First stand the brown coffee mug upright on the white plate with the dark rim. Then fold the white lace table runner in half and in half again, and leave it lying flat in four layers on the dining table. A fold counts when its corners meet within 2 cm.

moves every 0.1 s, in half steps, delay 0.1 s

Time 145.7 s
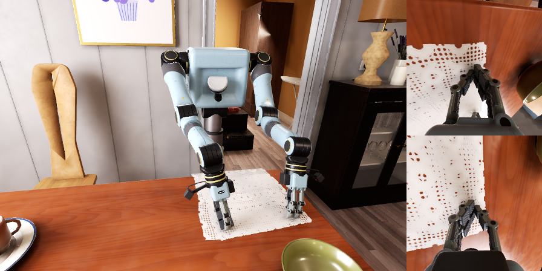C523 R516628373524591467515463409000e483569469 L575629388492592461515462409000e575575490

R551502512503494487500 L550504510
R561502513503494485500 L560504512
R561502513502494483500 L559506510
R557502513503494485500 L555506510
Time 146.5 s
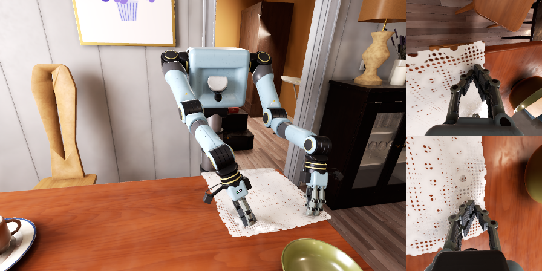C523 R535627377542586472516463409000e487563467 L594628391492592461515462409000e586577492

R506504503501500497500
hold
hold
hold
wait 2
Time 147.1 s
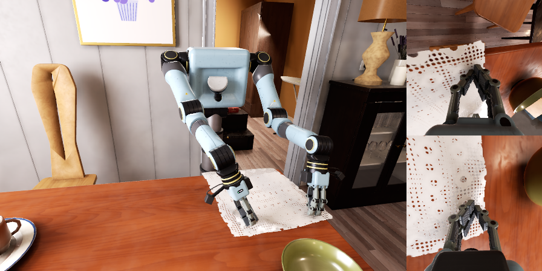C523 R536627377543586472515462409000e488563467 L595628391492592461515462409000e587577492

L505492502
L510478502500500500514
L518462500495504498508
L525456501491510496521
L530468502484516495500
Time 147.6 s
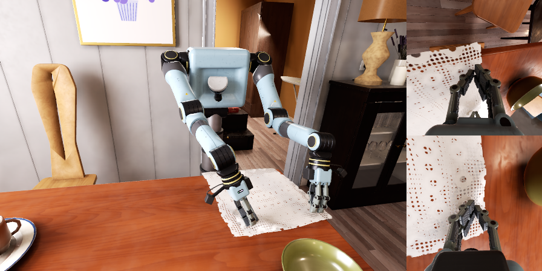C523 R536627377543586472515462409000e488563467 L597624391492591460514461409006e588578493

L533484499479522495528
L536492499477524494500
L536492499477524494520
L536492499476524492500
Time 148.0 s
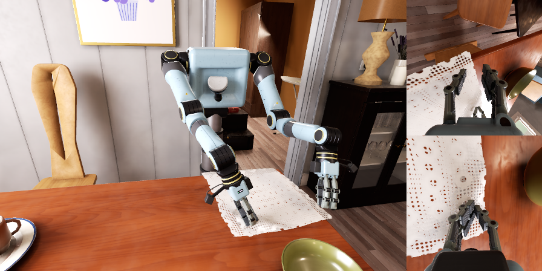C523 R536627377543586472515462409000e488563467 L604619391490585449500449414035e593581498

L536494499476524492520
L531498500476524497500
L526504498478526500514
L521512498478526505500
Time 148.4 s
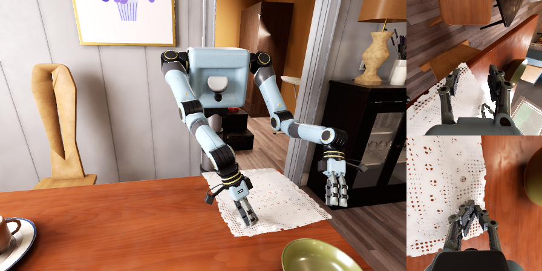C523 R536627377543586472515462409000e488563467 L611618391483576437483435426061e601584504

L517518498480526508511
L513522500480526510500
L512520498480526508508
L511522499481520507500
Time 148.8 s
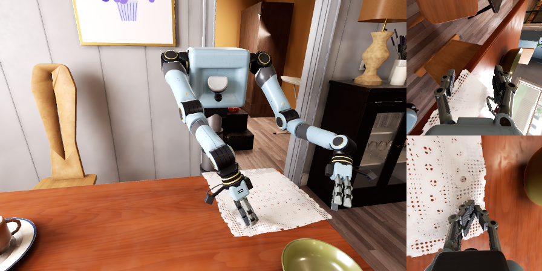C523 R536627377543586472515462409000e488563467 L614622391467565431473424441078e608583505

L506524499486516507500
L497526499493510504500
L493522499
L493514499
